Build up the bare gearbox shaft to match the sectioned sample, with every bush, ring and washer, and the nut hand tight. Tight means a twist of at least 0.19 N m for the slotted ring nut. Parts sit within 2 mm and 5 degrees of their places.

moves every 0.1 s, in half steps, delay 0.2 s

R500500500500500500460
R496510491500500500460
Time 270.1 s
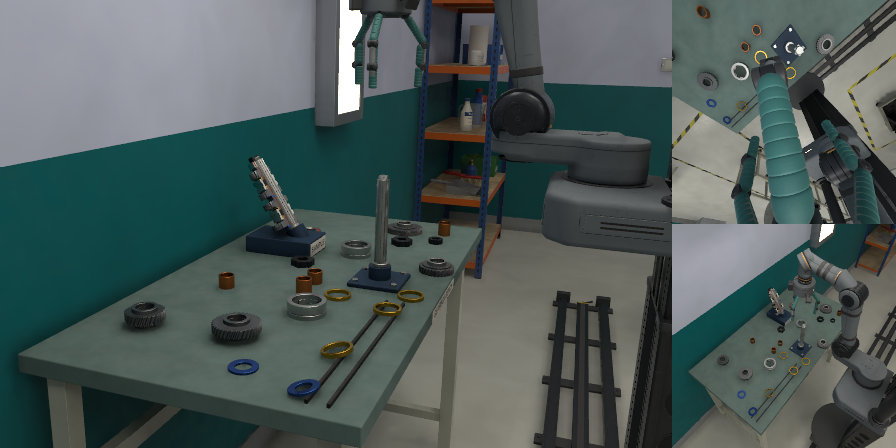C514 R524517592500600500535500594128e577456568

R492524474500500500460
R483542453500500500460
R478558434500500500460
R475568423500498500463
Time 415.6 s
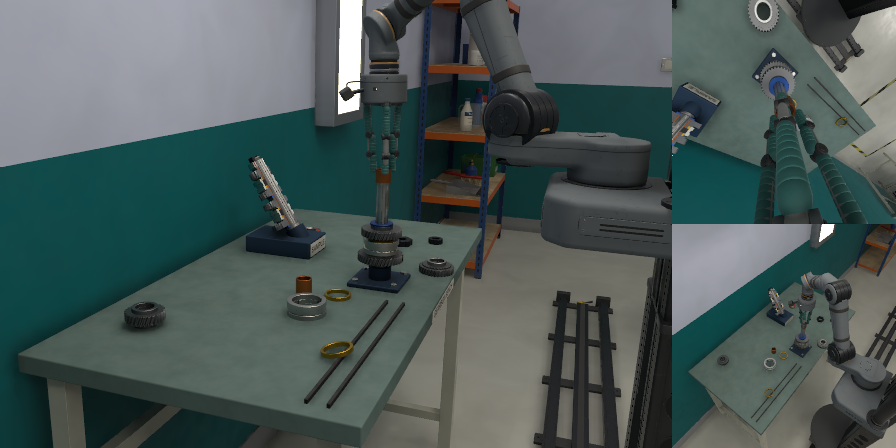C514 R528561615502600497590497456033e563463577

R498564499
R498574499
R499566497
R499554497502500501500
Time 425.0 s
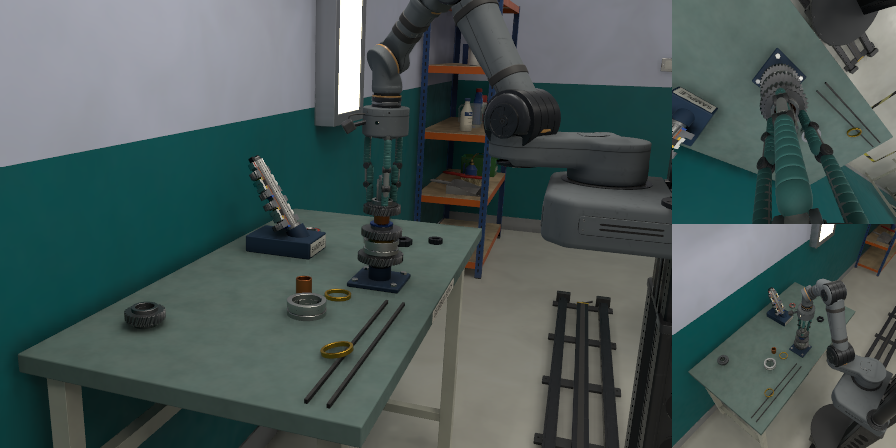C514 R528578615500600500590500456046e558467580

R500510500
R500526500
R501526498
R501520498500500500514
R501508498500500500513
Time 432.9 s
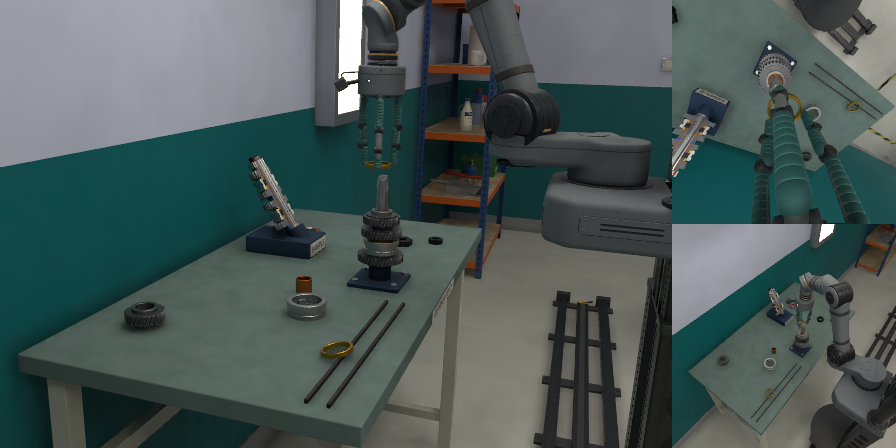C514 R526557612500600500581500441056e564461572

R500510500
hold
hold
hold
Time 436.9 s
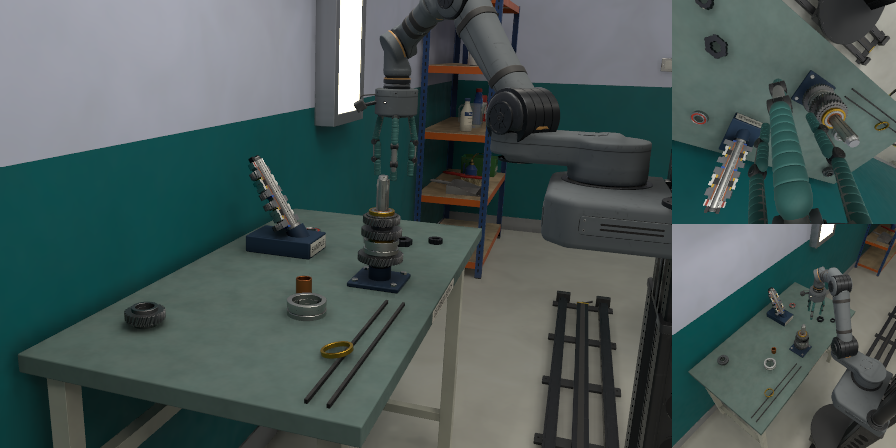C514 R538572651501600499581499441076e564472602

R519576580
R520576578
R520576578
R520576578
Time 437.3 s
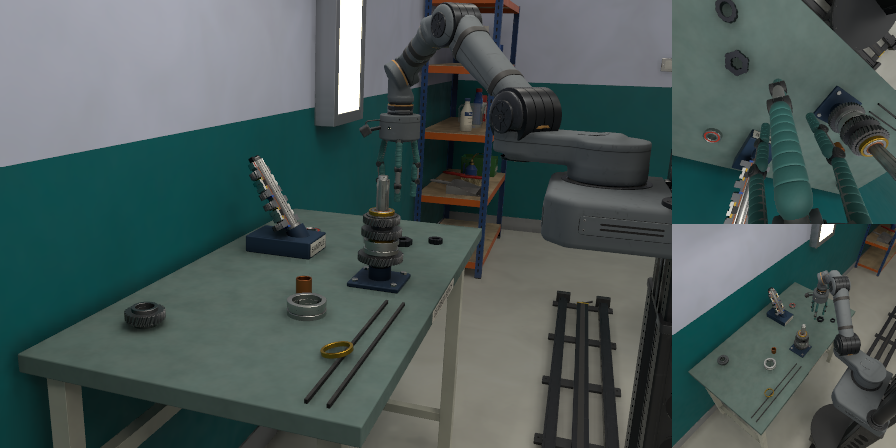C514 R543589669501600499581499441076e564486620

R519572575
R517568570
R513556558
R511544545
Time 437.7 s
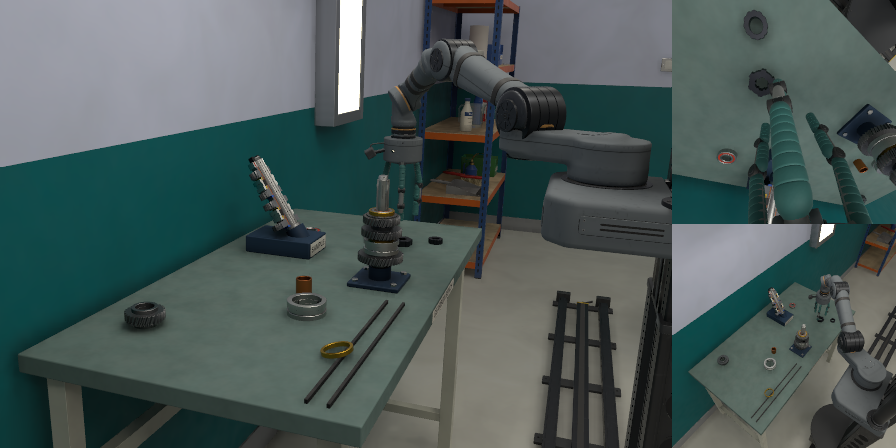C514 R547605685501600499581499441076e567504635

R507530532
R502518520
R500508512
hold
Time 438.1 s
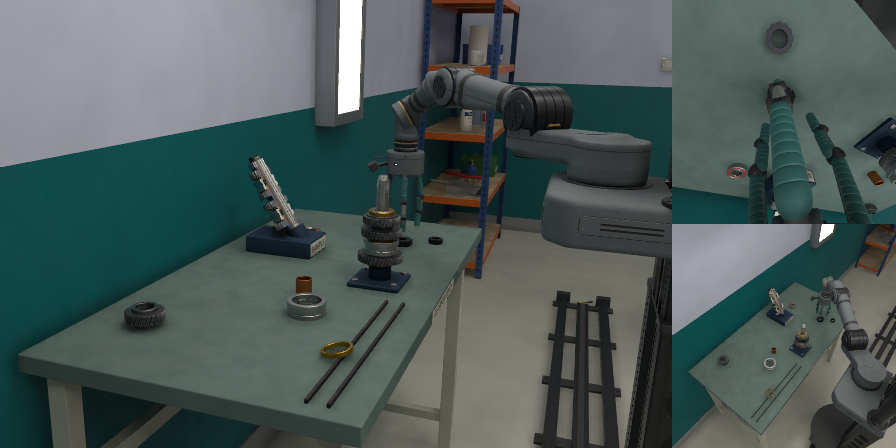C514 R550613694500600500581499441076e570519642

R499500502
hold
hold
R499502502500494500500
R501506503500488500500
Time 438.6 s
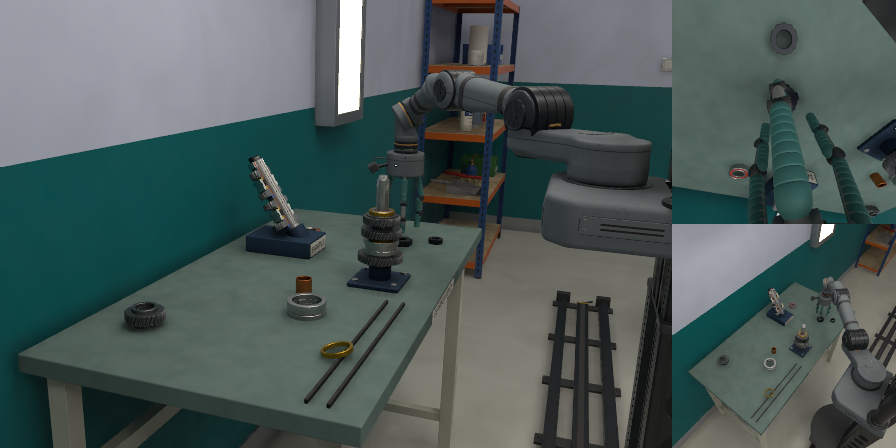C514 R549614694500600500581500441076e571520643

R502508501500478500500
R500510500500470500500
R500512500500468500500
R502512501500468500500
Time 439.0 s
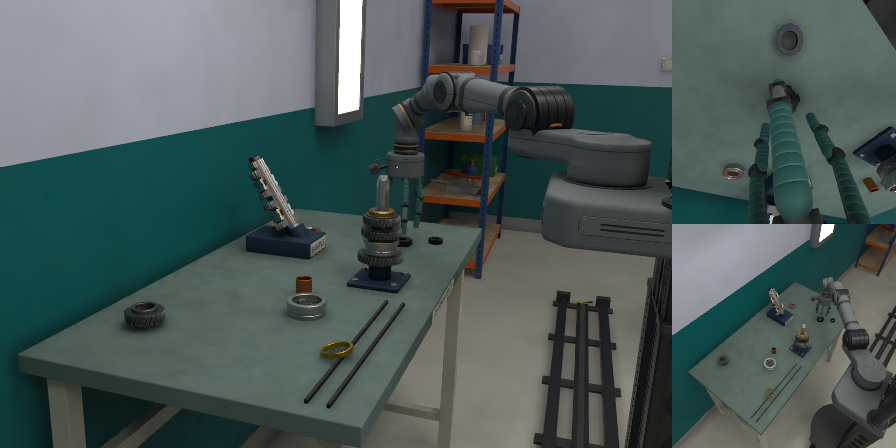C514 R550615695500600500586500449076e571521643

R500512500500468500500
R500512500500470500500
R500512500500476500500
R500512500499484502500
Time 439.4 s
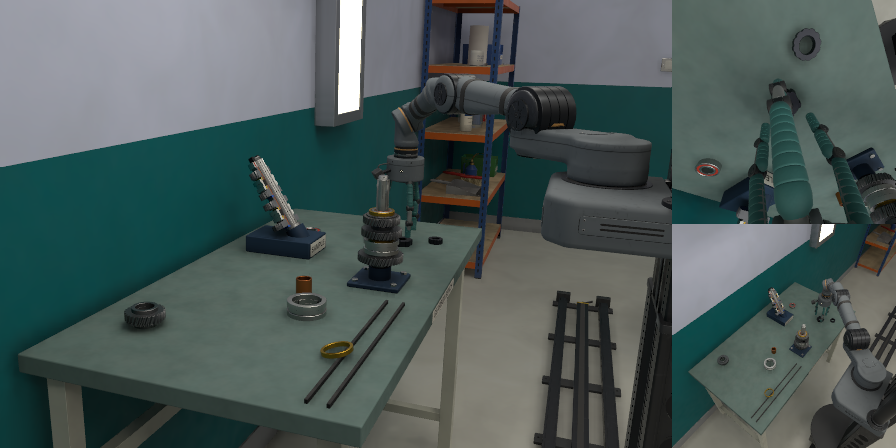C514 R550617695500600500596500472076e571523644

R500512500
R500510500
R499508502
R500508500
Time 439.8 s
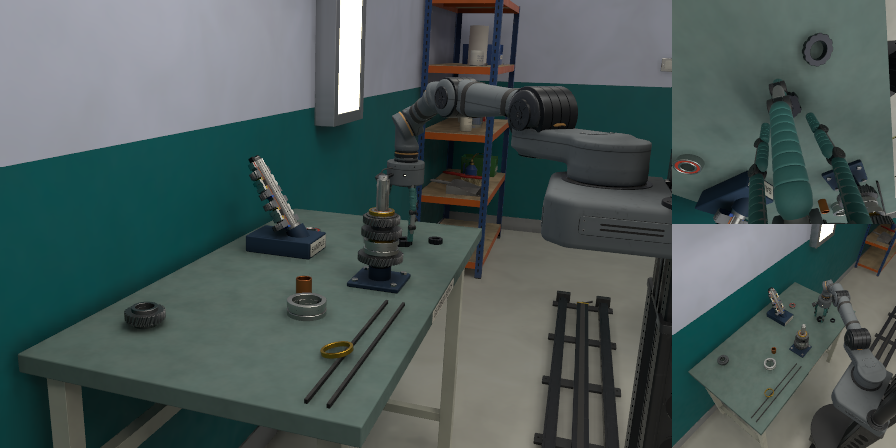C514 R550620695500600500599500485076e572525644

R502506501
R500506500
R500504500
R499504502
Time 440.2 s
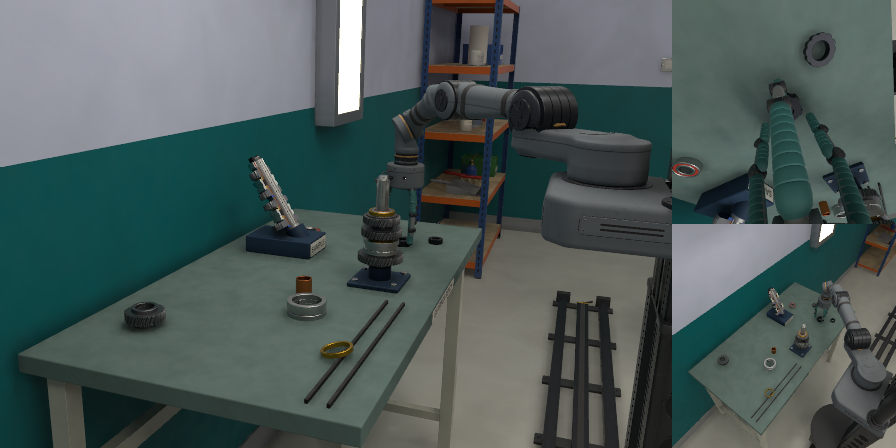C514 R550622695499600500599500484076e572526645

hold
R500502500
hold
R500500500500500500467
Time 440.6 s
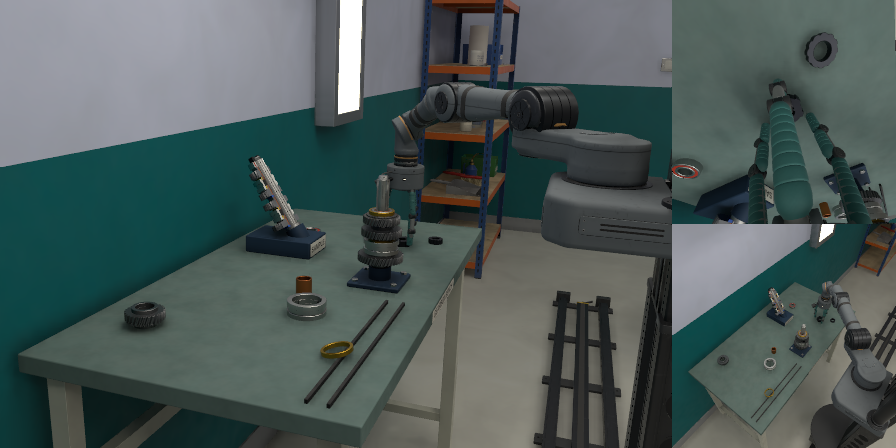C514 R550623695499600500599500484076e572528645

hold
hold
hold
hold
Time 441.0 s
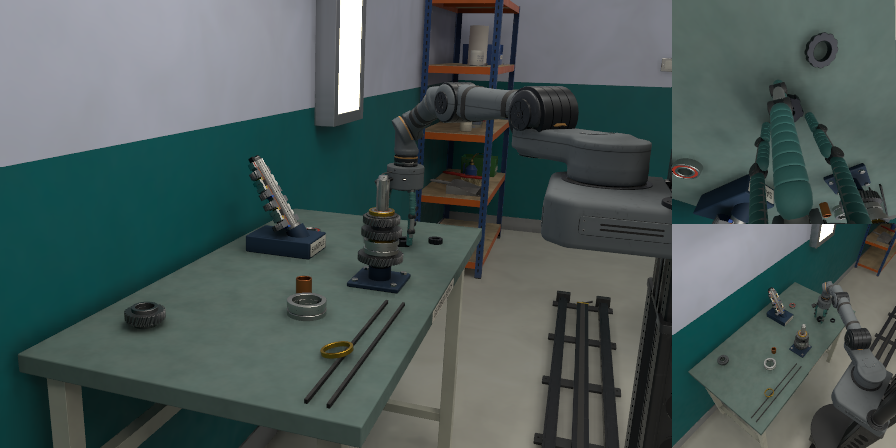C514 R550623695499600500599500484069e572528645

hold
hold
hold
hold
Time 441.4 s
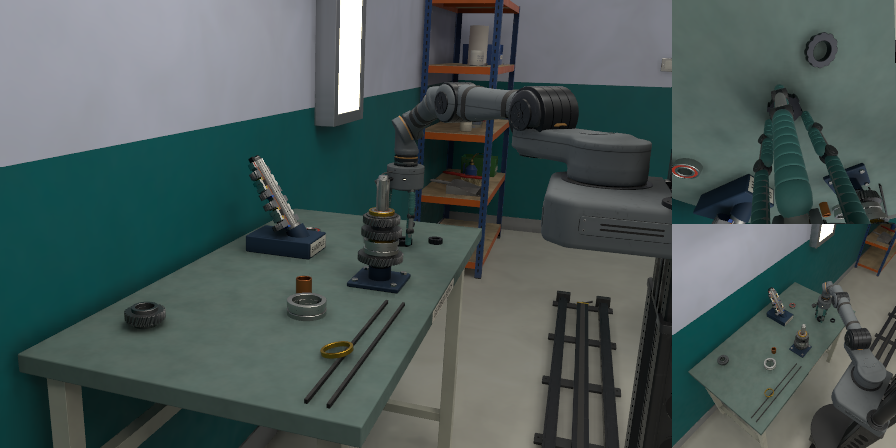C514 R550623695499600500599501484058e572528645

hold
R501482498
R500460493
R493436473501498498500
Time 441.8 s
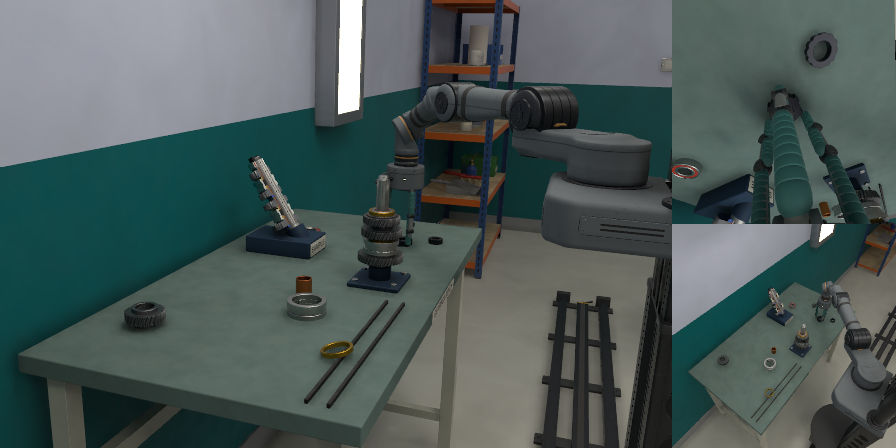C514 R550623695499600500599501484057e572528645

R487424451
R481420433500498500500
R479420424498496499500
R480422419498494499500
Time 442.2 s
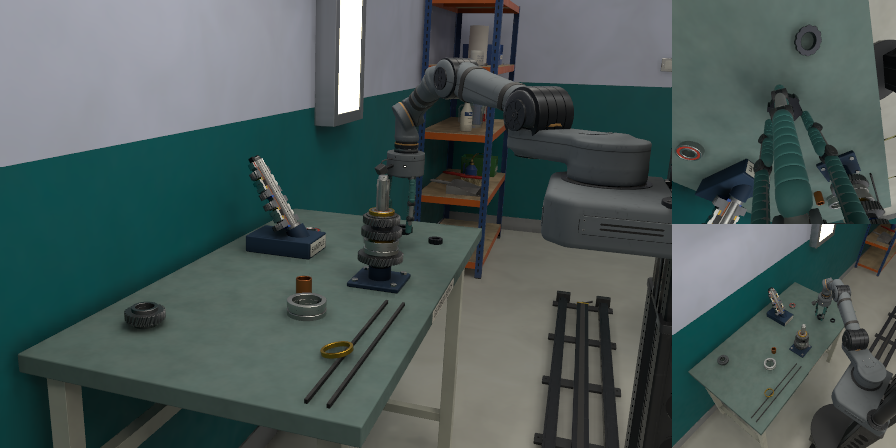C514 R548611690499600501599501485057e570511640

R480424419497494498500
R478426418497494498500
R478428418497492498500
R476430417498492499500
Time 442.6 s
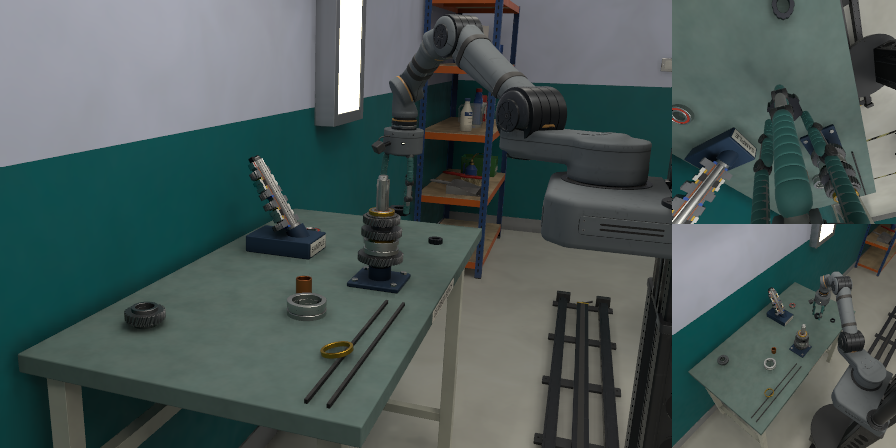C514 R544594673499600501599501489057e567489627

R476430417498494499500
R476428417498494499500
R477428420497492498500
R477430420497492498500e500464424
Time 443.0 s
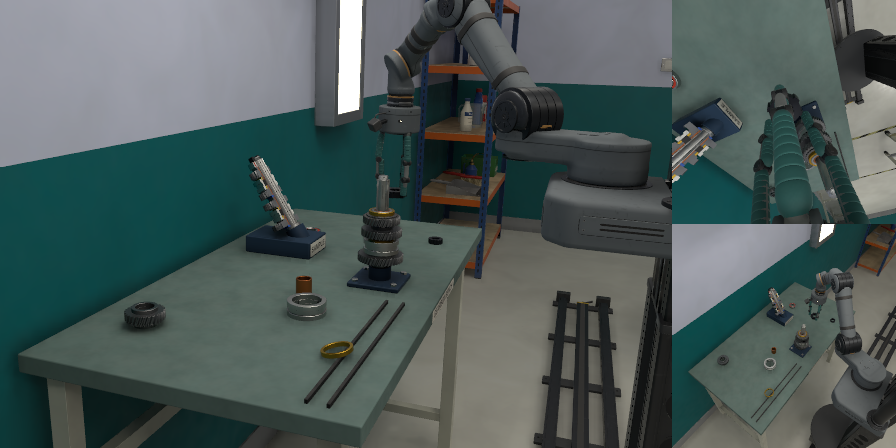C514 R539579655499600501600501494057e566474610

R478430418498492499500
R476436417498492499500
R475444419498494499500
R479460428498494499500
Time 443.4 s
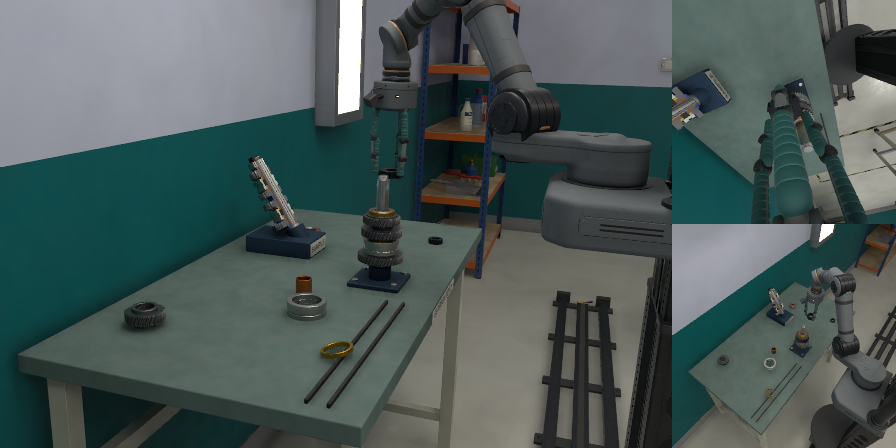C514 R534563637499600501600501500057e567465593

R481478436
R484500444498498499500
R487516455498498499500
R492520474
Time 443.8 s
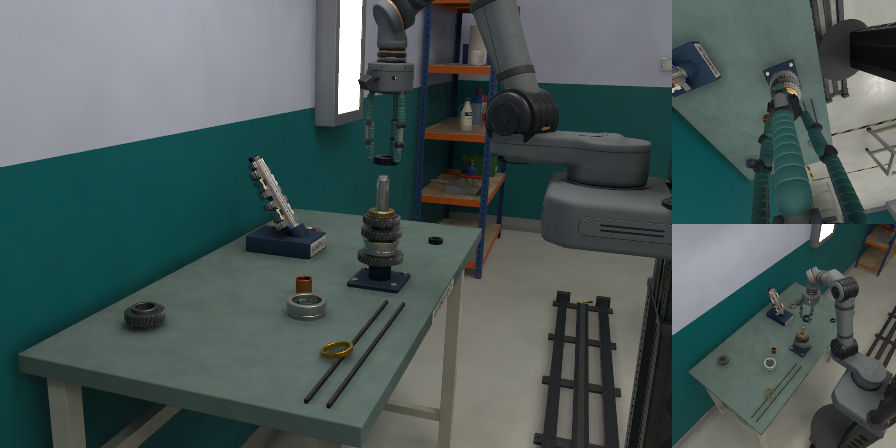C514 R530555621499600501600501504057e568461580

R499518490
hold
R502502501
hold
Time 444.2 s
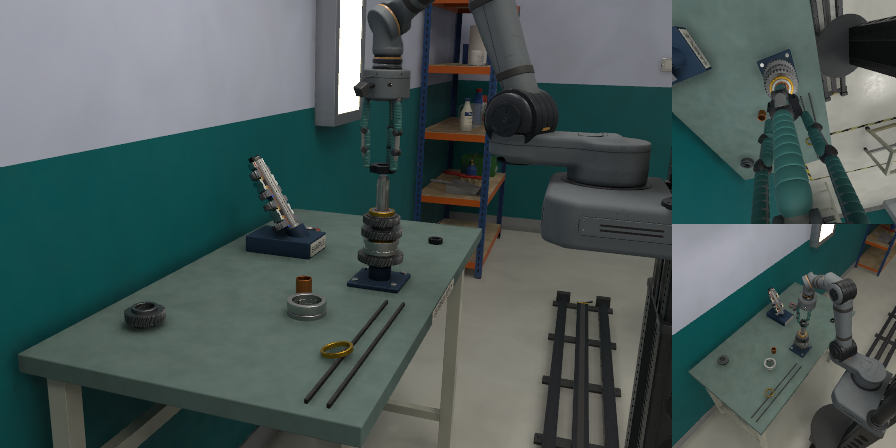C514 R528559615500600500600500505057e567460577

hold
R496506500503500488500
R494512499505500480500
R492514498505500484500
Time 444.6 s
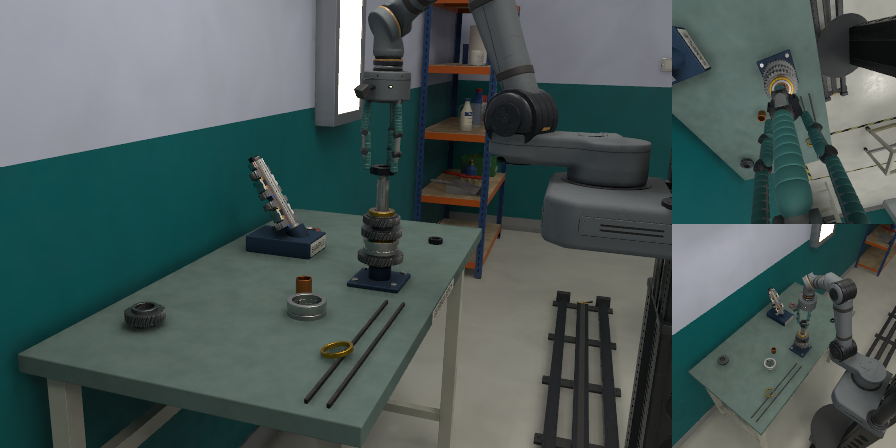C514 R528559615501600500600499505057e567461577

R495512497
R498508499499500502500
R500504500
R500502500
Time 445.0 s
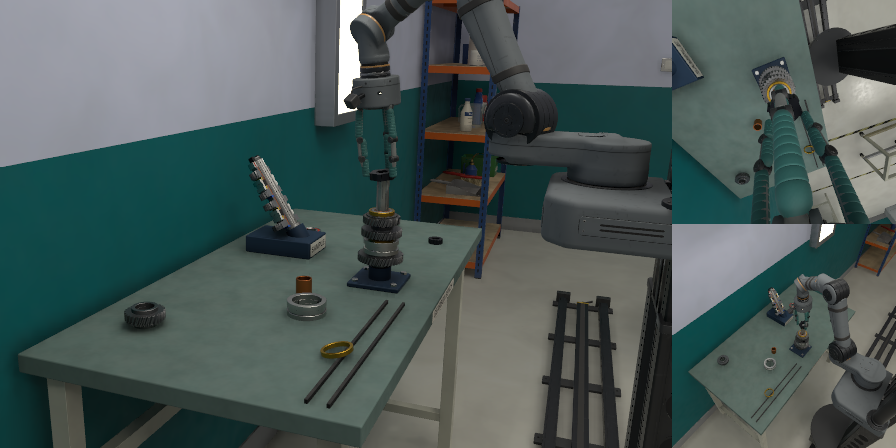C514 R528562615511599503599489505057e560463578

R503502499
R504500500
R504500500
R504502500500500504500
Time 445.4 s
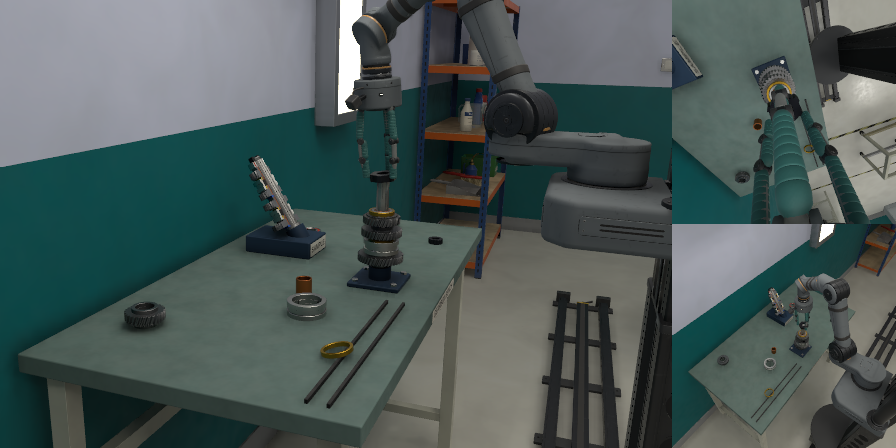C514 R528563615510599502599490505057e560463579

R503504499499500509500
hold
R502500501
hold
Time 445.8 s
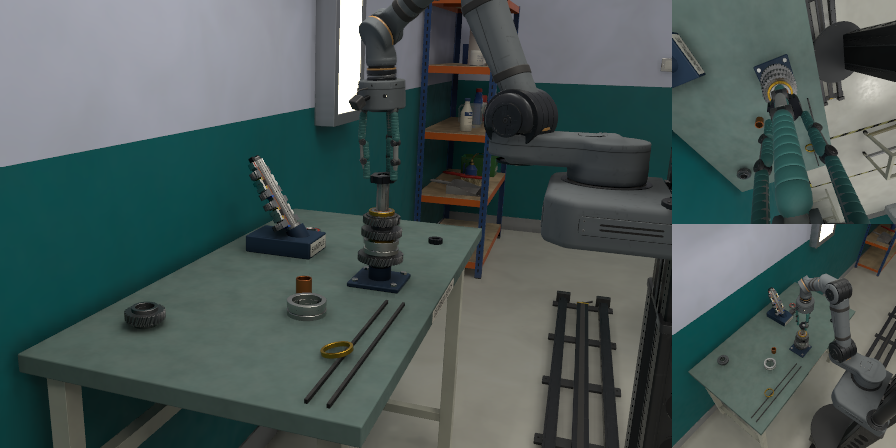C514 R528564615505600502600495505057e562462578

hold
hold
hold
R501502498499500506500
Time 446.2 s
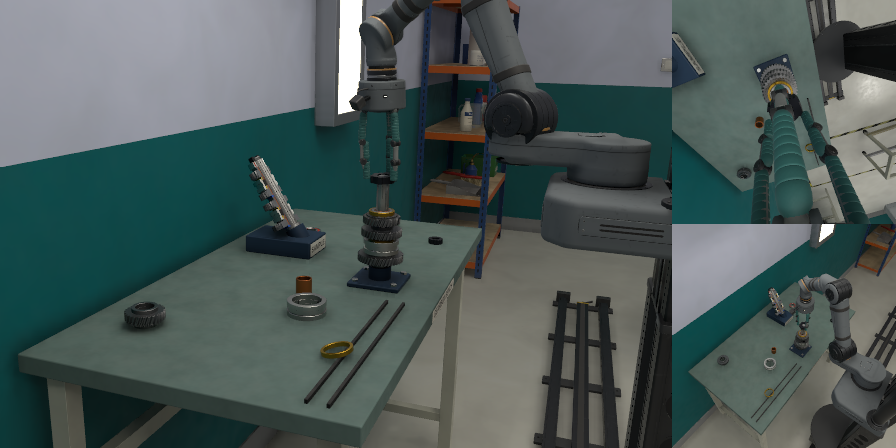C514 R528564615505600502600494505057e562462579

R501506498497500512500
R500516500
R500530500
R498544499
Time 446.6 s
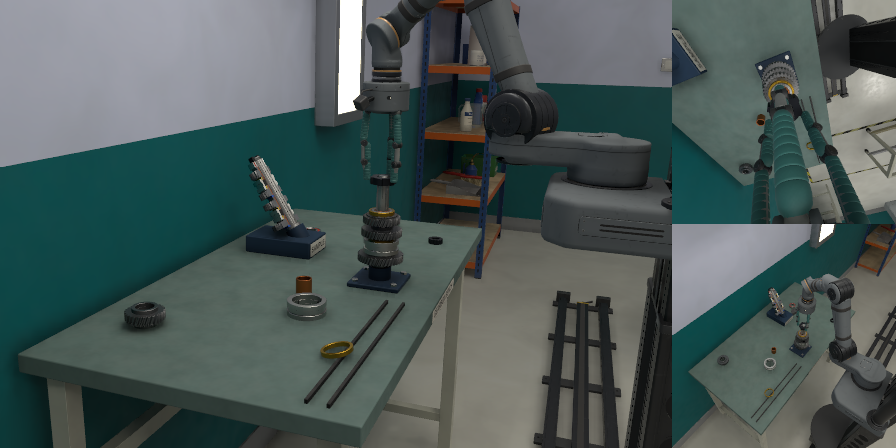C514 R528565615500600500600500505057e564462579

R500548500500500500500
R500542500
R500534500
R500524500
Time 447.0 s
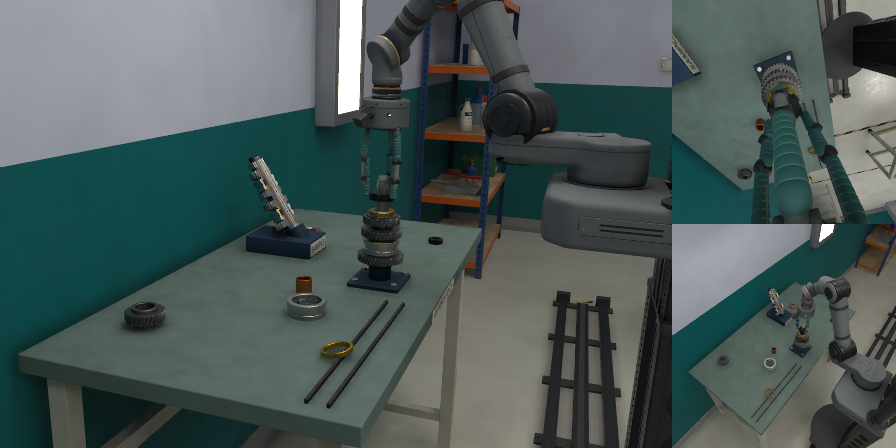C514 R528575615500600500600500505057e561464582

R500516500500500500515
R500506500500500500514
hold
hold
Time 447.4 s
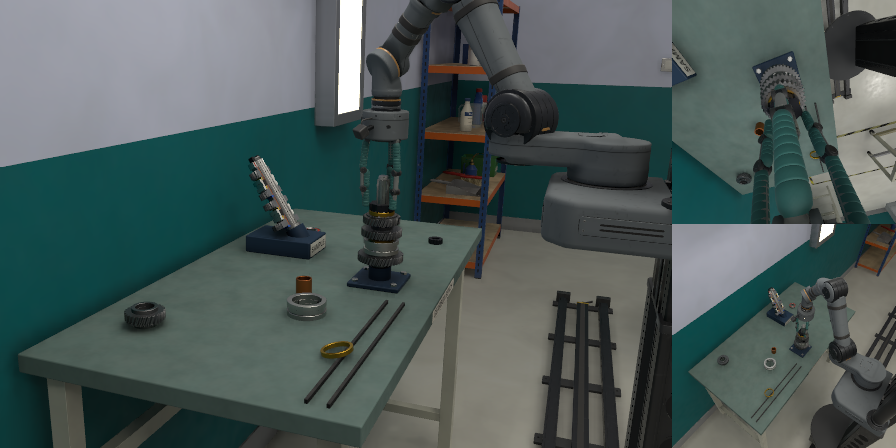C514 R528580615500600500600500505060e559466584

hold
hold
hold
hold
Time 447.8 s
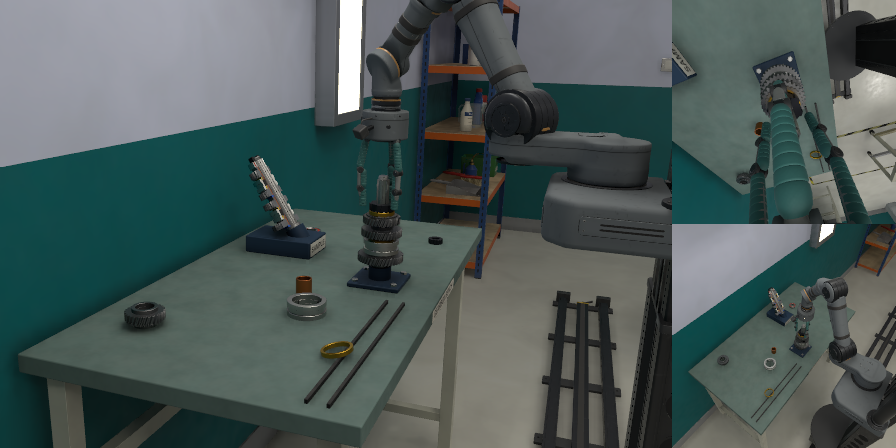C514 R528580615500600500600500505072e559466584

R501478498500500500526
R500454500
R500436500
R501428498
R494432494
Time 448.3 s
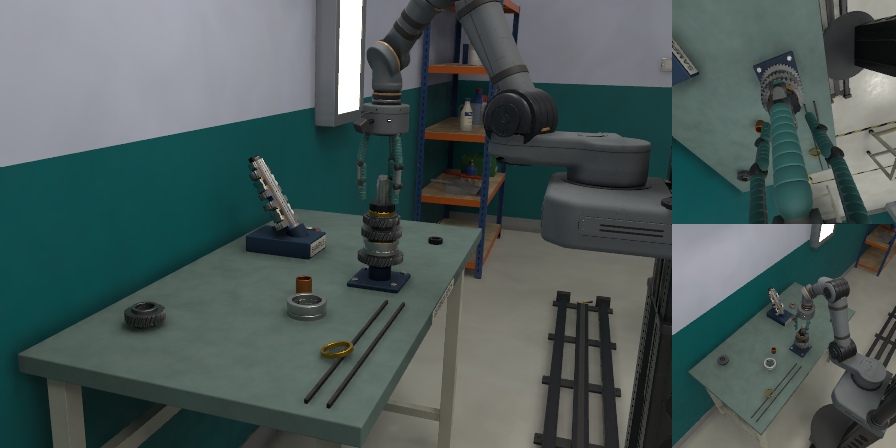C514 R528575615500600500600500505076e561464582

R486446485
R468466463
R452484442
R442508429
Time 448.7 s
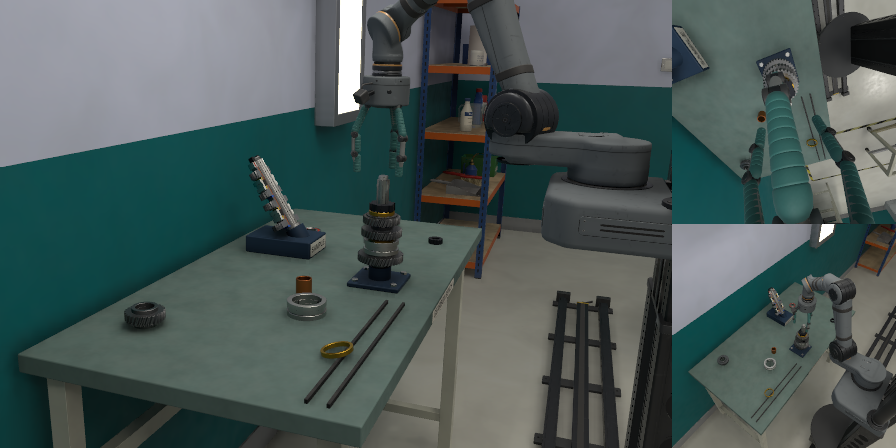C514 R527561614499600500600501505097e566461577

R439530426
R442552432
R445566438
R450576443
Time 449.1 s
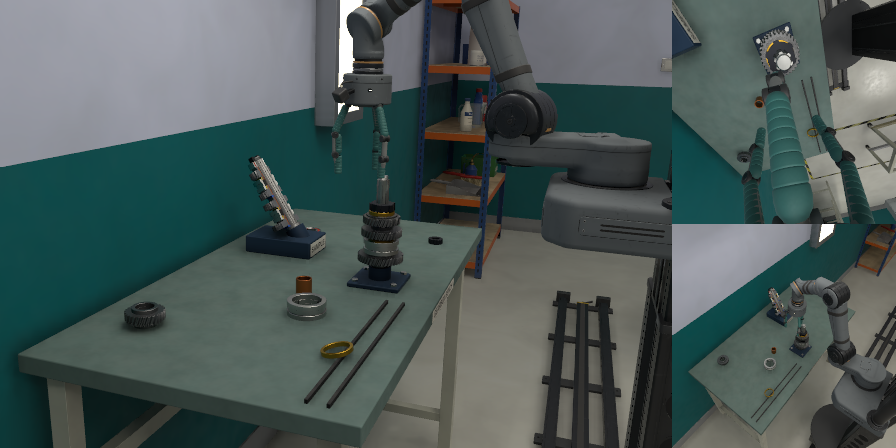C514 R516562599500600500600500505097e559462570

R455580446
R458582448
R457584450
R458584453
